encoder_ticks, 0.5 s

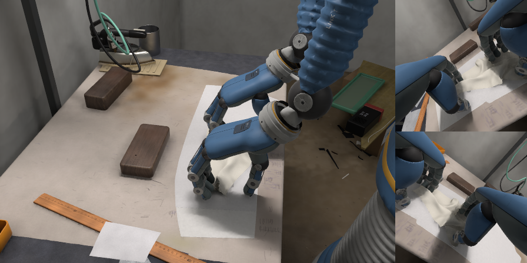R joints 134 -8 33 118 -124 -35 139, 590 16 826, 1 1 -100, 100 8 1, 77, tips 26 25 198, 36 126 199, 8 128 198, -22 120 194. L joints 141 -17 -1 130 -13 28 24, 592 206 828, 1 2 -100, -100 7 -1, 71, tips 26 -27 198, 37 -126 199, 7 -121 199, -22 -120 194. Torso joints 189. Camera 532 898 1497, 16 -79 -60, -98 -19 0
3576,1953,2421,3393,637,1650,3624,77,26,25,198,36,126,199,8,128,198,-22,120,194,3656,1853,2035,3522,1899,2365,2323,71,26,-27,198,37,-126,199,7,-121,199,-22,-120,194,189

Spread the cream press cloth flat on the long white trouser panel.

3573,1953,2419,3386,635,1651,3623,64,27,37,197,37,122,200,7,129,199,-22,125,194,3654,1868,2043,3515,1920,2360,2293,72,26,-26,198,37,-124,199,7,-124,199,-22,-125,194,190
